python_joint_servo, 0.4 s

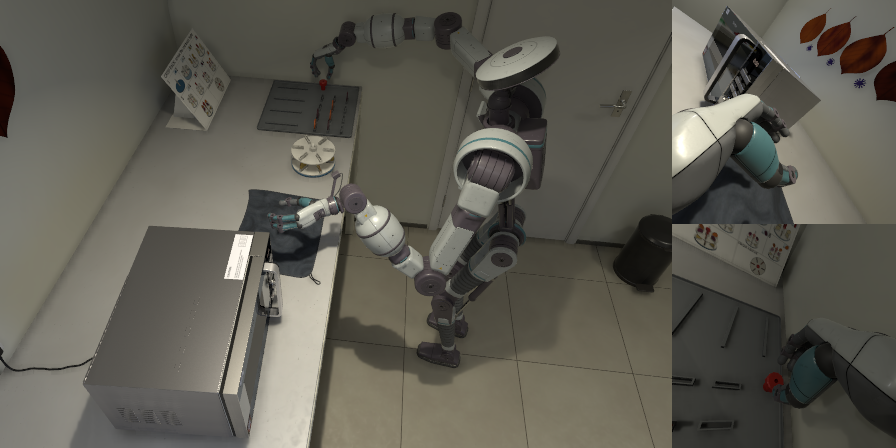R joints 113 51 -115 62 92 -42 20, 907 -516 90, 0 1 -100, 100 -9 0, 38, tips 21 29 153, 34 87 155, 9 88 155. L joints 22 12 16 131 -19 -69 101, 648 480 191, 97 0 -26, 0 -100 0, 56, tips 21 -20 153, 34 -96 154, 9 -96 154. Torso joints 538. Base. Camera 40 1543 1439, 24 -64 -73, -93 -37 2
right.servo_j([1.975, 0.884, -2.002, 1.090, 1.598, -0.733, 0.356])
right.gripper.move(0.038)
right.move_thumb(0.021, 0.029, 0.153)
right.move_index(0.034, 0.087, 0.155)
right.move_middle(0.009, 0.088, 0.155)
left.servo_j([0.379, 0.212, 0.284, 2.288, -0.324, -1.203, 1.770])
left.gripper.move(0.056)
left.move_thumb(0.021, -0.020, 0.153)
left.move_index(0.034, -0.096, 0.154)
left.move_middle(0.009, -0.096, 0.154)
torso.move(0.538)
base.move(0.000, 0.000, 0.000)

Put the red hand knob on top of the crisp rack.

right.servo_j([1.964, 0.881, -2.002, 1.086, 1.590, -0.721, 0.361])
right.gripper.move(0.039)
right.move_thumb(0.021, 0.028, 0.153)
right.move_middle(0.009, 0.089, 0.155)
left.servo_j([0.379, 0.212, 0.283, 2.287, -0.325, -1.202, 1.770])
left.move_thumb(0.022, -0.020, 0.153)
left.move_index(0.034, -0.097, 0.154)
